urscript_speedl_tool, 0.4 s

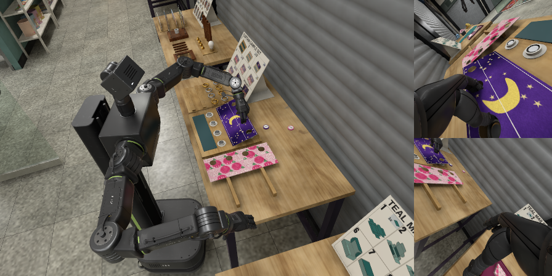R -11 867 440, 0 100 0, 85 0 53, 81, tips 13 -10 103, 18 89 104, 3 89 105, -11 90 102, -24 88 86. L 61 1042 1195, 1 100 -3, -28 3 96, 33, tips 12 -17 104, 20 -65 105, 5 -60 104, -8 -36 47, -18 -35 43. Base. Camera 1065, -9 70 71, 99 13 0

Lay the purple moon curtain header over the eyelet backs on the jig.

speedl(in_tool([0.000, 0.000, 0.000, 0.00, 0.00, 0.00]), a=5) # right
rq_move(0) # right
set_thumb([0.000, 0.000, 0.000]) # right
set_index([0.000, 0.000, 0.000]) # right
set_middle([0.000, 0.000, 0.000]) # right
set_ring([0.000, 0.000, 0.000]) # right
set_little([0.000, 0.000, 0.000]) # right
speedl(in_tool([-0.005, 0.000, 0.002, 0.00, 0.00, 0.05]), a=5) # left
rq_move(132) # left
set_thumb([-0.002, 0.017, 0.000]) # left
set_index([0.001, -0.016, 0.000]) # left
set_middle([0.000, -0.007, 0.000]) # left
set_ring([0.000, 0.000, 0.000]) # left
set_little([0.000, 0.000, 0.000]) # left
set_base([0.000, 0.000, 0.000])
